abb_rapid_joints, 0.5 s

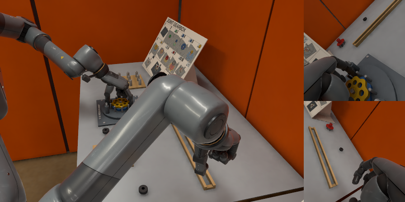R joints 0 38 25 120 54 -93 -12, 479 -441 162, 0 0 -100, 96 28 0, 15, tips 17 24 108, 26 68 109, 6 44 75, -13 40 67. L joints 40 61 -71 126 23 -57 59, 492 80 41, 3 3 -100, -88 47 -1, 49, tips 17 -3 124, 28 -92 125, 6 -45 64, -14 -43 56. Torso joints 645. Base. Camera 170 -708 559, 44 73 -52, 86 -51 0
T_ROB_R: MoveAbsJ [-0.1,37.6,25.4,120.4,53.8,-92.7,-11.7], vmax, fine, tool0;
T_ROB_R: g_MoveTo 14.9;
T_ROB_R: Set_thumb [16.9,24.4,107.6];
T_ROB_R: Set_index [25.8,67.6,109.3];
T_ROB_R: Set_middle [5.6,44.0,74.6];
T_ROB_R: Set_ring [-13.1,40.2,66.5];
T_ROB_L: MoveAbsJ [40.2,60.8,-71.2,126.0,22.7,-57.1,58.9], vmax, fine, tool0;
T_ROB_L: g_MoveTo 48.9;
T_ROB_L: Set_thumb [17.2,-3.2,123.8];
T_ROB_L: Set_index [27.7,-92.3,125.0];
T_ROB_L: Set_middle [5.6,-45.0,63.6];
T_ROB_L: Set_ring [-13.6,-42.9,56.4];
Set_torso [645.3];
Set_base [0.0,0.0,0.0];

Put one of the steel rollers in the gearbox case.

T_ROB_R: g_MoveTo 15.0;
T_ROB_R: Set_index [25.4,67.0,109.3];
T_ROB_R: Set_middle [5.6,44.2,74.0];
T_ROB_R: Set_ring [-13.3,40.2,66.7];
T_ROB_L: MoveAbsJ [41.1,61.8,-70.2,127.6,24.6,-58.1,58.5], vmax, fine, tool0;
T_ROB_L: g_MoveTo 50.6;
T_ROB_L: Set_thumb [17.2,-1.0,123.8];
T_ROB_L: Set_index [27.4,-92.3,125.0];
T_ROB_L: Set_middle [5.6,-43.5,74.4];
T_ROB_L: Set_ring [-13.4,-41.0,65.2];
Set_base [-0.1,0.0,0.0];
